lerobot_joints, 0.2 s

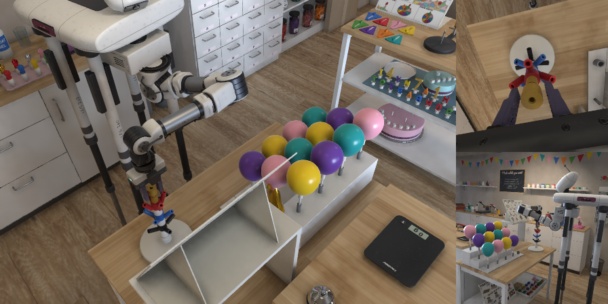R joints -11 108 84 114 71 88 -97, 528 -326 1061, 0 0 -100, 12 99 0, 42. Torso joints 687. Base. Camera 1250 -767 2004, -47 54 -70, 78 63 -5
{"j1.pos": -11.3, "j2.pos": 108.2, "j3.pos": 83.6, "j4.pos": 114.2, "j5.pos": 70.8, "j6.pos": 88.1, "j7.pos": -96.6, "grip.pos": 39, "t1.pos": 686.9, "forward.pos": 0.0, "left.pos": 0.0, "turn_left.pos": 0.0}

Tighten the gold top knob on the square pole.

{"j1.pos": -11.3, "j2.pos": 108.7, "j3.pos": 83.9, "j4.pos": 114.2, "j5.pos": 70.5, "j6.pos": 87.7, "j7.pos": -123.9, "grip.pos": 39, "t1.pos": 686.9, "forward.pos": 0.0, "left.pos": 0.1, "turn_left.pos": 0.0}
